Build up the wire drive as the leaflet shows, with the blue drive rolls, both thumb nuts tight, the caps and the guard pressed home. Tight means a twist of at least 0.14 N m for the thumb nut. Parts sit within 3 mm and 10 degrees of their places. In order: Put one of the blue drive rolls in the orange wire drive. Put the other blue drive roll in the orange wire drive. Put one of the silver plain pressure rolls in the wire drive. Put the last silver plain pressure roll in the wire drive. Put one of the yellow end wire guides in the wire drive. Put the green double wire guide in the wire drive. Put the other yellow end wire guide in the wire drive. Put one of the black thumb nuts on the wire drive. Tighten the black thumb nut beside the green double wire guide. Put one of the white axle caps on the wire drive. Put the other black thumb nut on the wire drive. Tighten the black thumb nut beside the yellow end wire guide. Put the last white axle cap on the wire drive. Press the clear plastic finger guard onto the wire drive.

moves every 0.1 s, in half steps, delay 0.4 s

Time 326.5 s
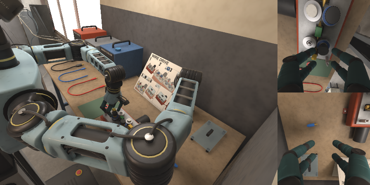C536 R546613355499600499432500573040t519472631i519528631m481528631r481472631e509562287 L474627385487599506452499412035t518526631i519474631m481474631r481526631e426569435

L501500487500396500500
L503500488500396500500
L505500489500396500500
L506500488500394500500
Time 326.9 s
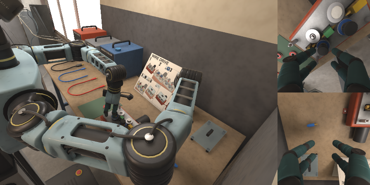C536 R546613355499600499432500573040t519472631i519528631m481528631r481472631e509562287 L473627382486599499510500400035t518526631i519474631m481474631r481526631e425570435

L509498491500394500500e493508510
L509498491499394498500
L511498495499396498500
L512498496500396500500
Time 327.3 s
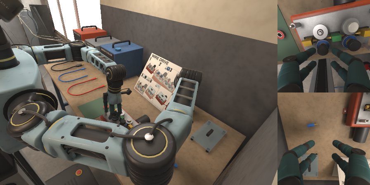C536 R546613355499600499432500573040t519472631i519528631m481528631r481472631e509562287 L475627380489599491563500422035t518526631i519474631m481474631r481526631e424571437

L512500499500396500500
L511500502500396500500
L511500502500394500500
L511498505500394500500
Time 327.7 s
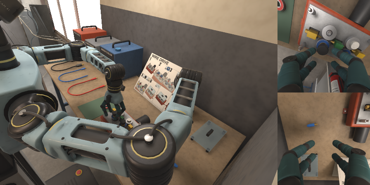C536 R546613355499600499432500573040t519472631i519528631m481528631r481472631e509562287 L477627378496599487595500470035t518526631i519474631m481474631r481526631e423571438

L510498507500396500500
L507498510500396500500
L505498511499396498500
L505500511499394498500
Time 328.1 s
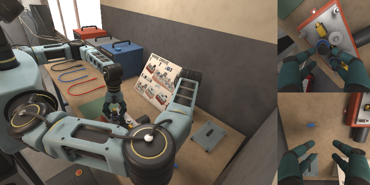C536 R546613355499600499432500573040t519472631i519528631m481528631r481472631e509562287 L479627379504599487596500528035t518526631i519474631m481474631r481526631e422570439

L505500514500394500500
L503502515500394500500
L501504514500396500500
L499506516500398500500
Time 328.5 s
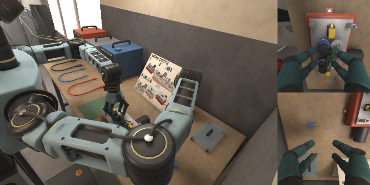C536 R546613355499600499432500573040t519472631i519528631m481528631r481472631e509562287 L481627380511599491564500576035t518526631i519474631m481474631r481526631e422568440

L497506512500412500500
L497506510500430500500
L496504505500456500500
hold
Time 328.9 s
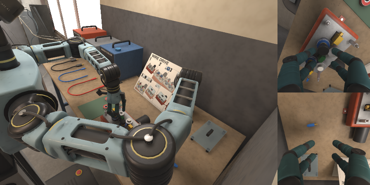C536 R546613355499600499432500573040t519472631i519528631m481528631r481472631e509562287 L482627383514599499511500599035t518526631i519474631m481474631r481526631e422567439

Lt501502500
hold
hold
Lt500503500
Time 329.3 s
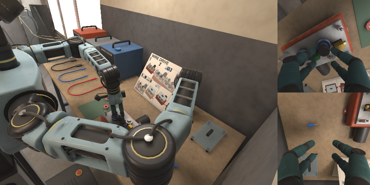C536 R546613354499600499432500573040t519472631i519528631m481528631r481472631e509562287 L482628384513599504474500597034t518525631i519474631m481474631r481526631e423566438

hold
Lt500497500i500504500m500504500r500496500
Lt500490500i500511500m500512500r500489500
Lt500489500i500511500r500489500
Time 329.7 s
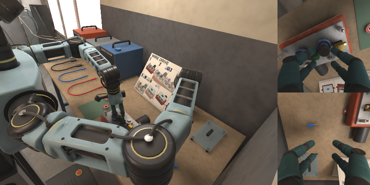C536 R546613354499600499432500573040t519472631i519528631m481528631r481472631e509562287 L482628384513599504472500596034t519524631i519474631m481474631r481526631e423566438

Lt500499500i500503500m500503500r500497500
Lt500492497i500514495m500512495r500487495
Lt500482491i500529485m500525486r500475486
Lt500475487i500537477m500534479r500466479
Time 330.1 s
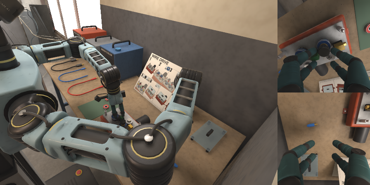C536 R546613355499600499432500573040t519472631i519528631m481528631r481472631e509562287 L482628384513599504472500596023t519519631i519480631m481480631r481520631e423567438

Li500535478m500524484r500476484
Lt500474487i500537477m500523485r500477485
hold
hold
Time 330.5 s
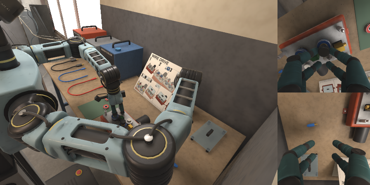C536 R546613355499600499432500573040t519472631i519528631m481528631r481472631e509562287 L482628384513599504472500596020t519518630i519482631m481492627r481508627e423567438

L497498500502508499500
L498498497502518499500
L498498497500530500500
L498498494500542500500
L498498494500548500500
L498498494500552500500
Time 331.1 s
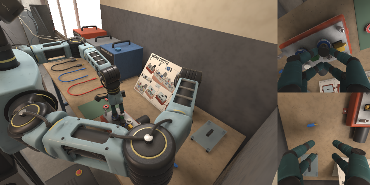C536 R546613355499600499432500573040t519472631i519528631m481528631r481472631e509562287 L482628384513599504473500596018t519517630i519483630m481495626r481505626e423567438

L498498494500554500500
L498498494500554500500
L495498494500554500500
L495498494500554500500
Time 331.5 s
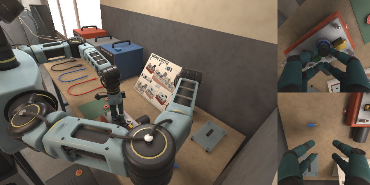C536 R546613354499600499432500573040t519472631i519528631m481528631r481472631e509562287 L482628383514599501497500600018t519517630i519483630m481495626r481505626e423567439

L494498492502554499500
L493498493500554497500
L493498493499554498500
L493498493500554500500
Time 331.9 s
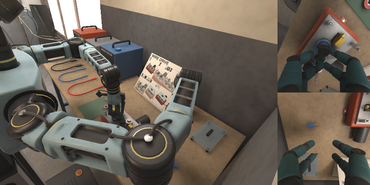C536 R546613354499600499432500573040t519472631i519528631m481528631r481472631e509562287 L482628382513599497523500597018t519517630i519483630m481495626r481505626e422568439

L491498494500554500500
L491498494500554500500
L491498494500554500500
L492498496500554500500
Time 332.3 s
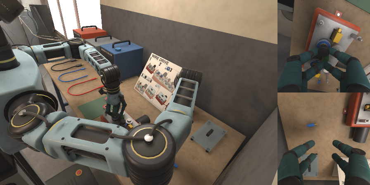C536 R546613355499600499432500573040t519472631i519528631m481528631r481472631e509562287 L482628380512599492554500584018t519517630i519483630m481495626r481505626e422569440

L492498496502554499500
L490498497502554499500
L490498497500554500500
L492498496500554500500
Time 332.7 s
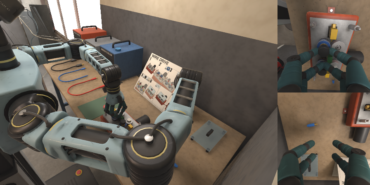C536 R546613355499600499432500573040t519472631i519528631m481528631r481472631e509562287 L481628379509599489574500567018t519517630i519483630m481495626r481505626e422570440

L492498499500554500500
L492498499499552498500
L490498500499552498500
L490498500500554500500
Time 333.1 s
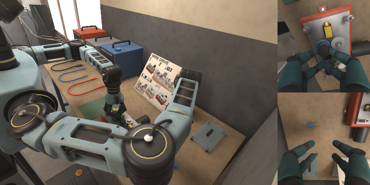C536 R546613354499600499432500573040t519472631i519528631m481528631r481472631e509562287 L479628379505599487593500538018t519517630i519483630m481495626r481505626e422571440

L490498500502554499500
L490498500502554499500
L488498501500554500500
L488498501500552500500
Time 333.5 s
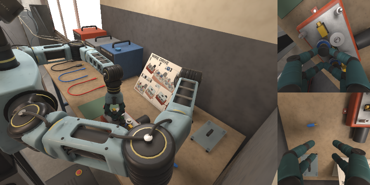C536 R546613355499600499432500573040t519472631i519528631m481528631r481472631e509562287 L478628378501599486600500509018t519517630i519483630m481495626r481505626e422571439

L491498501499546498500
L492498503499536498500
L494498502499524498500
hold
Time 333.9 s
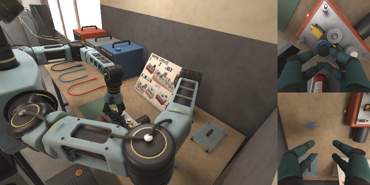C536 R546613355499600499432500573040t519472631i519528631m481528631r481472631e509562287 L477628378497599486598500479018t519517630i519483630m481495626r481505626e423572439

hold
hold
L498498501502500499500
hold
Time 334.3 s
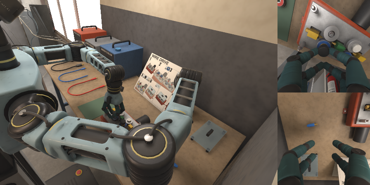C536 R546613355499600499432500573040t519472631i519528631m481528631r481472631e509562287 L476628379494599487592500461018t519517630i519483630m481495626r481505626e423572438

L498498501502502499500
L496498501500508500500
L494498502500518500500
L492498503500526500500
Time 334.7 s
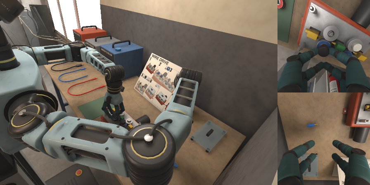C536 R546613355499600499432500573040t519472631i519528631m481528631r481472631e509562287 L476628379494599487591500460018t519517630i519483630m481495626r481505626e423572438

L494498505500534500500
L494498505500536500500
L494498505499538498500
L492498503499538498500
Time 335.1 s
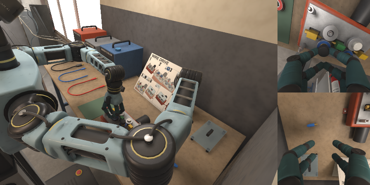C536 R546613355499600499432500573040t519472631i519528631m481528631r481472631e509562287 L475628379493599488588500453018t519517630i519483630m481495626r481505626e423572438

L492498503499540498500
L492498503500540500500
L494498505500540500500
L494498505502538499500
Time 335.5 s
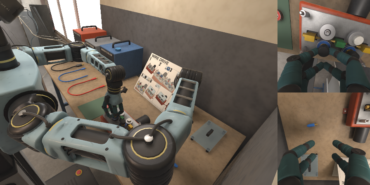C536 R546613354499600499432500573040t519472631i519528631m481528631r481472631e509562287 L475628379491599489578500438018t519517630i519483630m481495626r481505626e424572438

L494498505502536499500
L495498504500530500500t499475488i501537477
L496498505500522500500i501538477
L498498504i501538477
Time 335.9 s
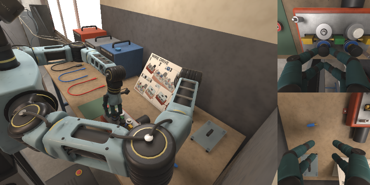C536 R546613355499600499432500573040t519472631i519528631m481528631r481472631e509562287 L474628380489599491561500421018t520517630i519483630m481495626r481505626e424572437

Li501538477
Li501538477
Li502538477
Li502538477
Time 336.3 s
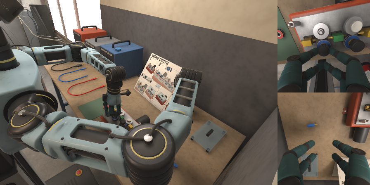C536 R546613354499600499432500573040t519472631i519528631m481528631r481472631e509562287 L473628381487599493550500413018t519517630i519483630m481495626r481505626e424572437

L500498503499502498500i502538477
L500498503499510498500i502538477
L498498504499516498500i502538476
L498498504500522500500i502538476
L498498504502524499500i502538476
L498498504i502538476
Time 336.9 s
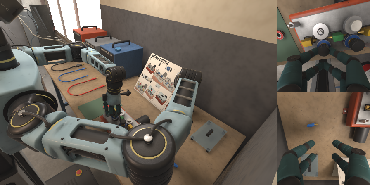C536 R546613354499600499432500573040t519472631i519528631m481528631r481472631e509562287 L473628381487599493549500413018t519517630i519483630m481495626r481505626e424572437

Li502538476
Li502538476
Li502538476
L498498501500502500500i502538476
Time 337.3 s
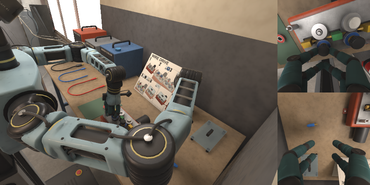C536 R546613355499600499432500573040t519472631i519528631m481528631r481472631e509562287 L473628381487599494539500408018t520517630i519483630m481495626r481505626e424572436

Li502538476
Li502538476
L498498501500504500500i502538476
L498498501499506498500i502538476
L500498503499510498500i502538476
L498500504500516500500i502538476
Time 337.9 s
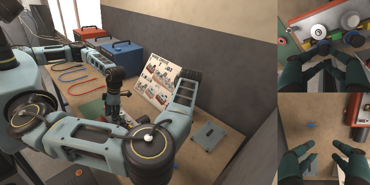C536 R546613355499600499432500573040t519472631i519528631m481528631r481472631e509562287 L473628381487599495537500407018t520517630i519483630m481495626r481505626e425572436

L498500504500520500500i503538476
L495500504502520499500i503538476
L495498504502520499500i503538476
L497498502500516500500t498475488i503538476
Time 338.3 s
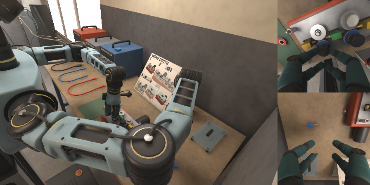C536 R546613355499600499432500573040t519472631i519528631m481528631r481472631e509562287 L473628382487599495533500406018t520517630i519483630m481495626r481505626e425572436

L497498502500514500500i503538476
Li503538476
Li503538476
Li503538476
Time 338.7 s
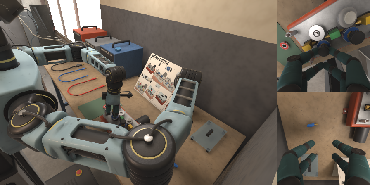C536 R546613354499600499432500573040t519472631i519528631m481528631r481472631e509562287 L473628382486599497523500403018t520517630i519483630m481495626r481505626e425572436

Li503538476
Li503538476
Lt499481492i502530484m500518489r500482489
Lt500493498i501511496m500506497r500494497
Lt500501500i500499500m500499500r500501500
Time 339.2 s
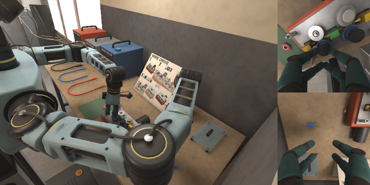C536 R546613355499600499432500573040t519472631i519528631m481528631r481472631e509562287 L473628382486599497520500402019t519518630i519482631m481494626r481506626e425572436

Lt500503500i500497500m500497500r500503500
Lt500505500i500496500m500495500r500505500
Lt499507501i500494500m500488503r500512503
Lt499507501m500486504r500513504
Lt499502501i500497500m500488504r500512504
Lm500492502r500508502
L498500501t500499500m500495501r500505501
Lr500503501
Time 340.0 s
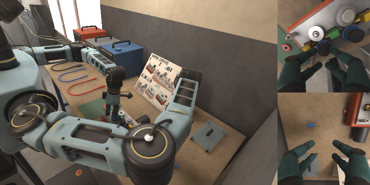C536 R546613355499600499432500573040t519472631i519528631m481528631r481472631e509562287 L473628382486599497519500402033t519525631i519476631m481484628r481516628e425572436

Lr500502501
hold
Lr500501500
hold
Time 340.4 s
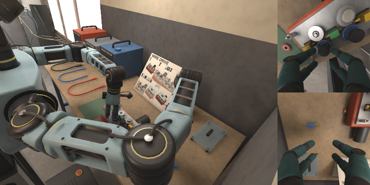C536 R546613355499600499432500573040t519472631i519528631m481528631r481472631e509562287 L473628382486599497519500402033t518525631i519475631m481476631r481524631e425572436

hold
R499500498 L497496500
R503502493 L497492500
R509506489 L497480500
R515508484499502498500 L497466500500498500500
R520506480 L494444505500494500500
R522506479 L489428513500486500500
R523504481500502500500 L488438524498474501500
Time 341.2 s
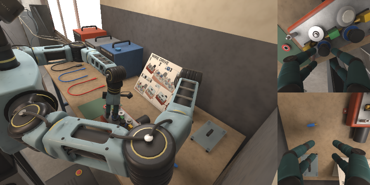C536 R547613354499600499432500573040t519472631i519528631m481528631r481472631e509562287 L473628382486599497519500402033t518525631i519475631m481476631r481525631e425571436

R523506481 L489458533498462501500
R523506481 L493476537498454501500
R525508480 L495484541498450501500
R524506478500502497500 L494488544498450501500
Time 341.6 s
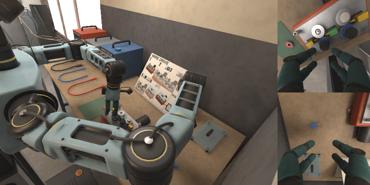C536 R550615351499600499432500574040t519472631i519528631m481528631r481472631e509563286 L473619383487599497524500403033t518525631i519475631m481476631r481525631e423567438

R524506478 L493490545498450501500
R524504478 L490490544498450501500
R524504478500502500500 L488488541498450501500
R525506480 L488488541500450503500
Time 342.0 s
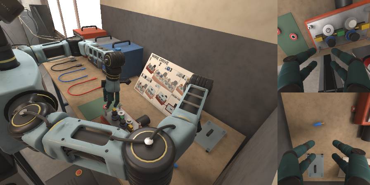C536 R555616348498600499433500574040t519472631i519528631m481528631r481472631e509564286 L472615389487599492547499412033t518525631i519475631m481476631r481525631e419566443

R525506480 L490486541500450503500
R522506482 L489486543498450501500
R518506484499502498500 L490486544498450501500
R512504489 L490486544498450501500
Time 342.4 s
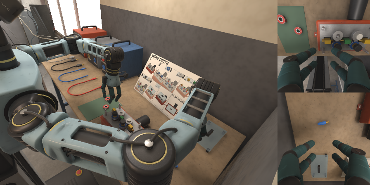C536 R559617344499600499434500575040t519472631i519528631m481528631r481472631e509564286 L471613396490599488570498429033t518525631i519475631m481476631r481525631e414566448

R507502493 L490486544498450501500
L490486544498450501500
L490486544498450501500
R499498498 L490486544498450501500
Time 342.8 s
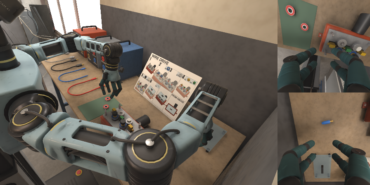C536 R563619341499600499434500575040t519472631i519528631m481528631r481472631e509565286 L470611403493599485587499451033t518525631i519475631m481476631r481525631e409565453

L490488544498450501500
L490488544498450501500
L488488545498450501500
L487490544498450501500
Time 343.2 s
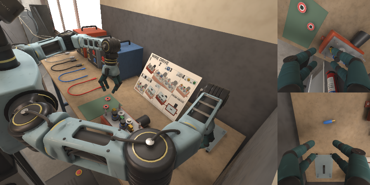C536 R564619341499600499435500576040t519472631i519528631m481528631r481472631e509565287 L469609409497598482597499474033t518525631i519475631m481476631r481525631e404564456

L486494545500450500500
L486496545499450498500
L486496545499450498500
L487496544499450498500
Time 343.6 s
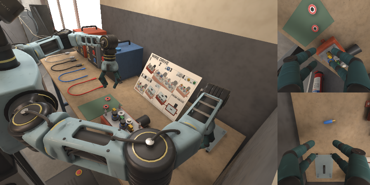C536 R564619341499600499435500576040t519472631i519528631m481528631r481472631e509565287 L468607416501598481600499502033t518525631i519475631m481476631r481525631e398564459

L489494543499450498500e467492512
L490494544499450498500
L491496546499450498500
L490498547499450498500
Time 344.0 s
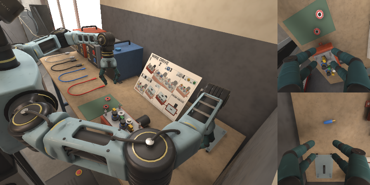C536 R564619341499600499435500576040t519472631i519528631m481528631r481472631e509565287 L466606423507598481595499530033t518525631i519475631m481476631r481525631e392564462

L490498547499450498500
L488498545499450498500
L487498544500450497500
L487498544500450497500
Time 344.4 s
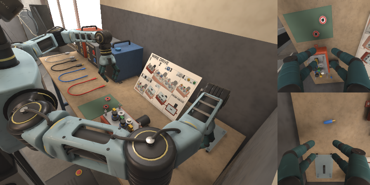C536 R564619341499600499435500576040t519472631i519528631m481528631r481472631e509564287 L465606431514598484581498558033t518525631i519475631m481476631r481525631e385563464

L489498543499450498500
L490496544499450498500
L489494543499450498500
L490494544500450500500
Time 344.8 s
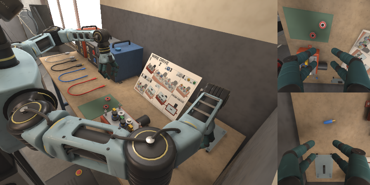C536 R564619341499600499435500576040t519472631i519528631m481528631r481472631e509564287 L464606439519597488562498579033t518525631i519475631m481476631r481525631e379563466

L488494545500450500500
L487494544499450498500
L487496544500450497500
L489496543500450497500e483492500
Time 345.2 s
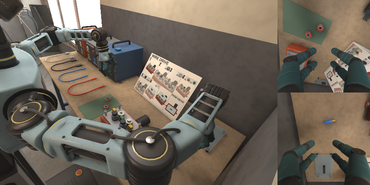C536 R564619341499600499435500576040t519472631i519528631m481528631r481472631e509564287 L463605446522597493537498593033t518525631i519475631m481476631r481525631e375562466

L489498543499450498500
L490496541499450498500
L490496541499450498500
L492494543500450497500
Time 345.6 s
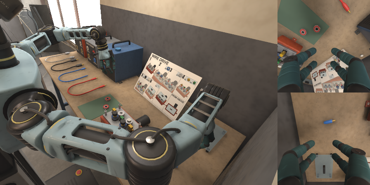C536 R564619341499600499435500576040t519472631i519528631m481528631r481472631e509564287 L461604454524597499510499599033t518525631i519475631m481476631r481525631e372562466

L493496542500450497500
L494496539500456497500
L495498531499462498500
L495498524500472500500
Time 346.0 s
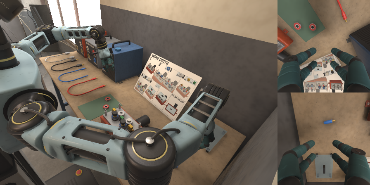C536 R564619341499600499435500576040t519472631i519528631m481528631r481472631e509564287 L460604461524597505482499598033t518525631i519475631m481476631r481525631e370561466

L495498516500480500500
hold
hold
hold
